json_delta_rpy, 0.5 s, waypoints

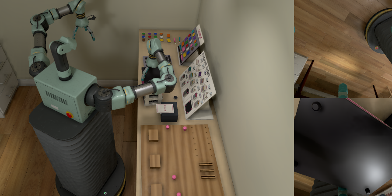R 533 -245 212, -1 0 -100, -80 -60 1, 142, tips 0 -81 146, 72 41 146, -71 41 146. L 561 329 308, 0 0 -100, 0 -100 0, 142, tips 0 82 147, 71 -41 147, -71 -41 147. Base. Camera -634 -809 1391, 60 31 -74, 48 -88 2

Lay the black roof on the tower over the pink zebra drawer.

{"right": {"position": {"x": -0.4, "y": 0.0, "z": -7.2}, "rotation": {"roll": 0.0, "pitch": -0.1, "yaw": 0.0}, "grip": 0.93, "thumb": {"thumb_x": -1.0, "thumb_y": 3.0, "thumb_z": 1.0}, "index": {"index_x": -14.9, "index_y": -4.1, "index_z": 4.5}, "middle": {"middle_x": 13.8, "middle_y": -2.4, "middle_z": 4.0}}, "left": {"position": {"x": -0.1, "y": 0.1, "z": 0.1}}, "base": {"forward": -0.1, "left": 0.0, "turn_left": 0.0}}
